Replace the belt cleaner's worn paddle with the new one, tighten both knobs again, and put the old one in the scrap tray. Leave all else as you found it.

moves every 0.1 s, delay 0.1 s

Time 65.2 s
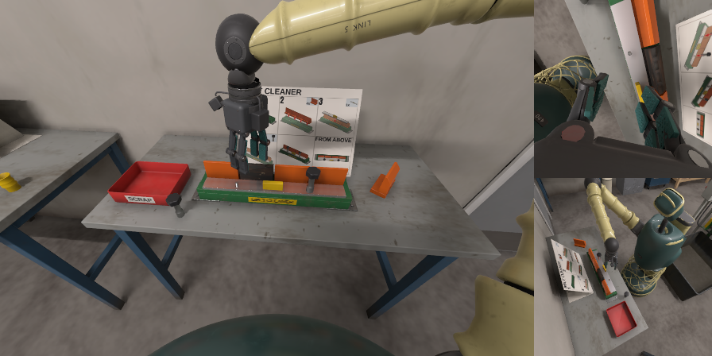C542 R490572348499600500569501573057e605491323

R521498501500537499500
R522498501500537499500
R523499502500538500500
R523499502500538500500
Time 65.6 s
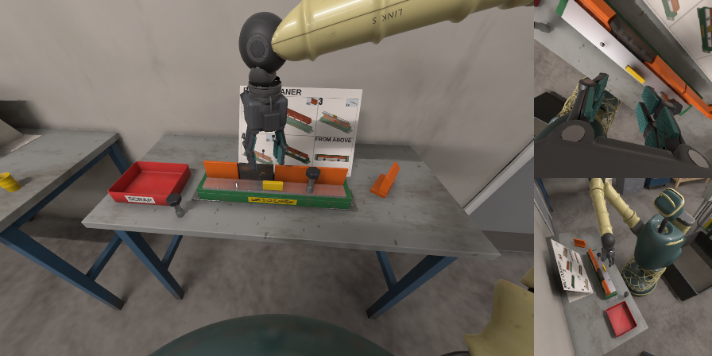C542 R502571349499600500599501517057e612484310

R522498502500537500500
R520499502500537499500e507489479
R520500502500538499500e513500489
R521502503500538499500e515503491
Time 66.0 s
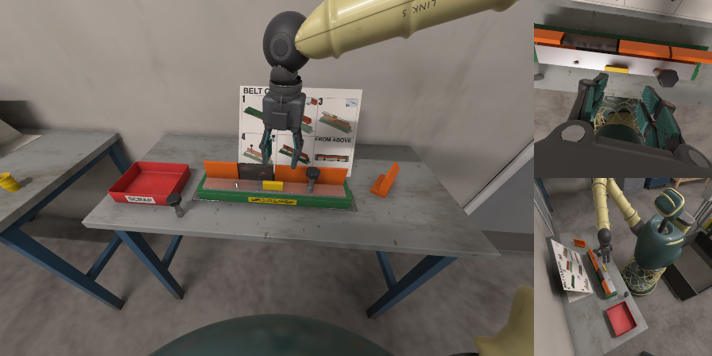C542 R510571350499600500595501468057e614481303

R523505504500538500500e519508494
R522506503500538500500e517507493
R522508503500538499500e518511496
R522509503500538499500e515508493
